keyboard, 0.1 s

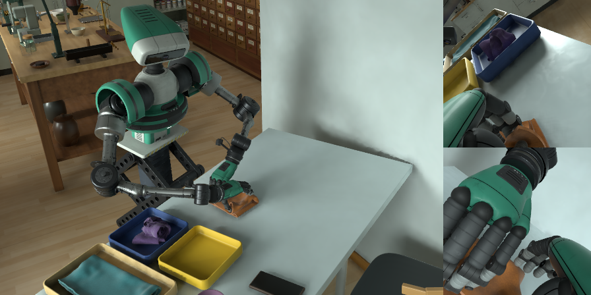R 0 1032 1502, 33 89 32, 64 -46 62, 76, tips 15 1 124, 21 92 125, 4 92 125, -13 92 122, -27 94 107. L -71 1045 1569, -7 100 -7, 69 10 71, 6, tips 17 -43 120, 21 -61 123, 4 -67 124, -12 -67 121, -27 -69 109. Base. Camera 1075, -3 47 88, 100 6 0

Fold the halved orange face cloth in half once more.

L> d1 w1 k1 j1 x6 index 0 1 0 middle 0 1 0 ring 0 1 0 little 0 1 0
